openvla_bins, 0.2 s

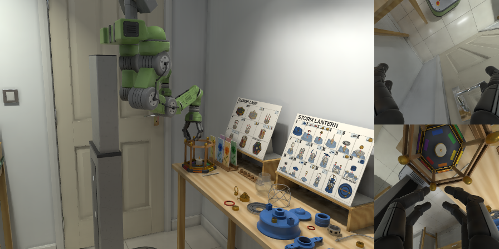R 29 77 1760, -6 100 5, 95 7 -31, 28, tips 18 -20 147, 18 24 147, -18 20 147, -18 -20 147. L -157 -113 2220, -2 98 20, -99 -4 13, 126, tips 18 96 131, 18 -96 133, -18 -97 133, -18 96 132. Base. Camera 1431, 2 -98 -20

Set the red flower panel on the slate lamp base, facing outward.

153 122 143 132 108 119 49 128 128 128 128 128 128 128 128 128 128 128 128 128 128 128 128 128 128 255 128 128 128 128 128 128 128 128 128 128 128 128 128 128 128
